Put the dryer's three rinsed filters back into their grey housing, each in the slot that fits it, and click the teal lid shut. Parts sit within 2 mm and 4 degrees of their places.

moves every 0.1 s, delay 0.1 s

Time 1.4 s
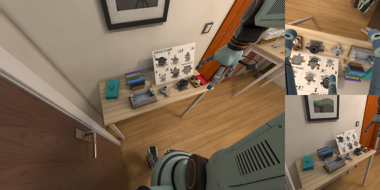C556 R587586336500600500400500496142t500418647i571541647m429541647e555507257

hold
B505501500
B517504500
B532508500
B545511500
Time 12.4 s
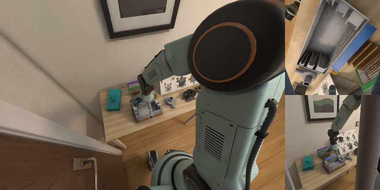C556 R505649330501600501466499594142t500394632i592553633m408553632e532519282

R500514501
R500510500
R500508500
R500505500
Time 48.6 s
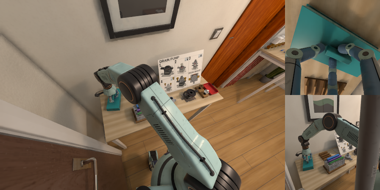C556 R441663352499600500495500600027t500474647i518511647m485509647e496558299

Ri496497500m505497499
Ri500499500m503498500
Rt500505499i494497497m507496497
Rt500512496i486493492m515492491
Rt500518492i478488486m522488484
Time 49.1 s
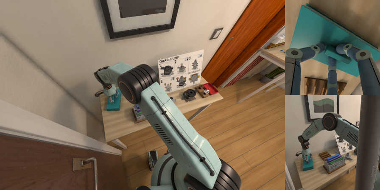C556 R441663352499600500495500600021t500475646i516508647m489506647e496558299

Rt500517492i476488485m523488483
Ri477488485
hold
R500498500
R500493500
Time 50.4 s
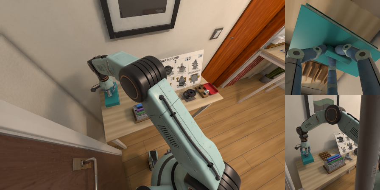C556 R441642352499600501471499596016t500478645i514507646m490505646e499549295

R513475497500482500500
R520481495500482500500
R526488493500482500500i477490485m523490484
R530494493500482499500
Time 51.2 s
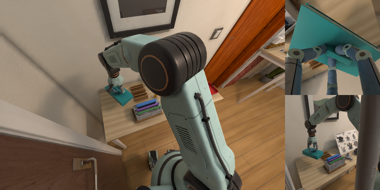C556 R461631347498600501425498566016t500479645i514507646m490505646e513532288

R529500492500482500500
R529500493500482500500
R529499494500483499500
R529499494500483499500
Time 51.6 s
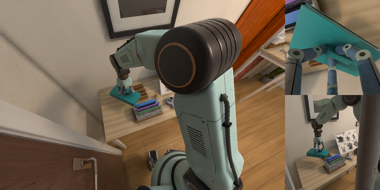C556 R474632344498600501410498543016t500479645i514507646m490505646e521525285

R529499493500482500500
R528499492500482500500
R529500491500482500500
R528501492500482500500
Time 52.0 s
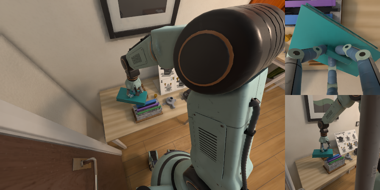C556 R487631341498600500401498517016t500479645i514507646m490505646e528520281

R528500493500482500500
R528500493500482500500i476490485m523491484
R528500493500482499500
R528500493501483499500
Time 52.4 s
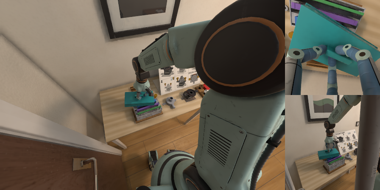C556 R499632337497600500401497489016t500479645i514507646m490505646e534517277

R527501494501484500500
R521504495500488500500
R513505497500492500500
R506504498
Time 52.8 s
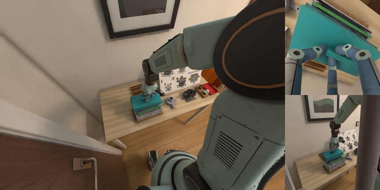C556 R509633335497600500405497468016t500479645i514507646m490505646e538514274

hold
hold
hold
R505505496494499500500
R509511493490498501500
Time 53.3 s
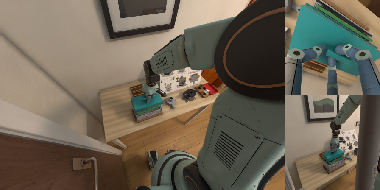C556 R510634334497600500406497467016t500479645i514507646m490505646e539514274

R507516495493499501500t500514494i475490484m524491484
R504517498497500501500
R501513499
R500508500
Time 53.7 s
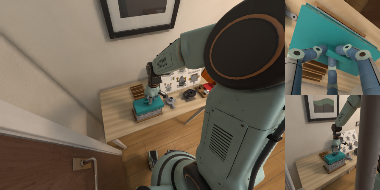C556 R513640332496599490406493466016t500480645i514508646m490505646e538517280

R498504500
R496502499500500499500
R496501499501499498500
R497502499501499497500
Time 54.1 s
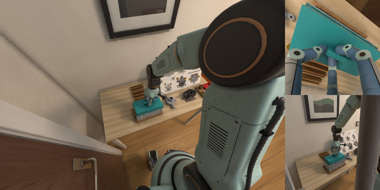C556 R512643332496599490406493466016t500480645i514508646m490505646e537518282

R500501497501500498500
R503501495
R504502494504500502500
R503504495507500503500t500512494i475490484m524492485
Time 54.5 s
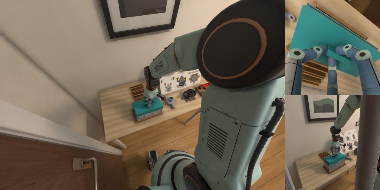C556 R512643331499600491406496465015t500480645i514508646m490506646e537518281

hold
R502504498
R502504498500500500500
hold
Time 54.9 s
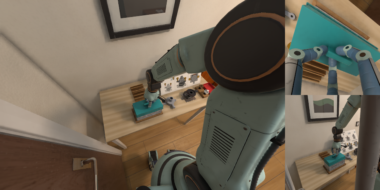C556 R512644330496600498406496465015t500481644i513509645m489507646e538516278

hold
Rm526491483
hold
R501502501
R501504501501500500500
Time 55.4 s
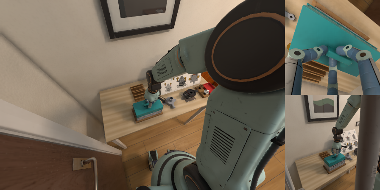C556 R513644329496600498406496465015t500481644i513509645m490507646e538516278

R501506501
R500508501t500510496m525491484
R500510500
R500510500t500512494i478486486m522486484
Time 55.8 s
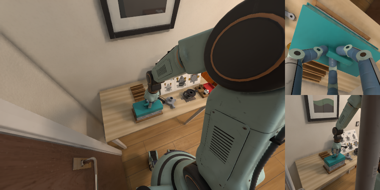C556 R512645330496600499407496465015t500481644i514509645m490507645e538516279

R501507500
R501503500
R501500500
R501497500
R501496500
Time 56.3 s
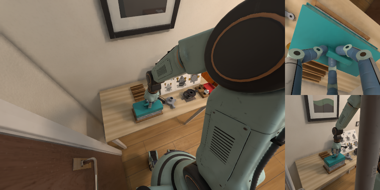C556 R512645329496600499406496465015t500481644i514508645m490506645e538516278

R501496501
hold
hold
hold
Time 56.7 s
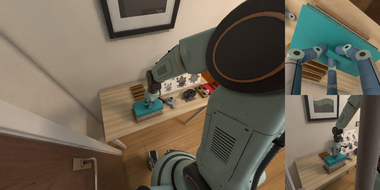C556 R513644329496600499407496465015t500480645i514507645m489505645e538516277

Rt500515493i479489487m522489485
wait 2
R500499500t500507497i489494494m512494493
R501500500t500499500i499500500m500499500
R501500500t500498500i502501500m498501500
Rt500496500i503501500m497501500
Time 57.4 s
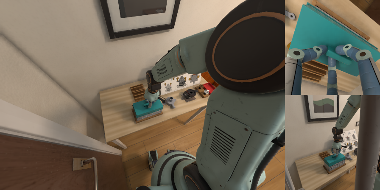C556 R513644330496600499407496465017t500479645i514508646m489506646e538516278

R500495500t500489501i511506500m486509500
R500487499t500477501i524514499m475516500
R500476498t500473501i526515500m472517500
R502467496t500483501i518511500m480512500
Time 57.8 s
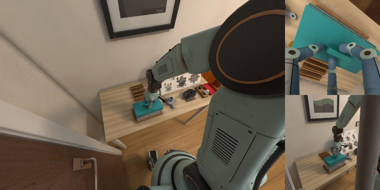C556 R513641329496600499406496465042t500468646i525514646m477513646e539515276

R504462491
R505461487
R505466485
R504474486
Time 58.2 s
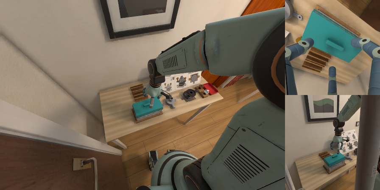C556 R514625326496600500406496465082t500450647i543525646m458524646e544509263

R503482490
R502488493
R501494497
hold
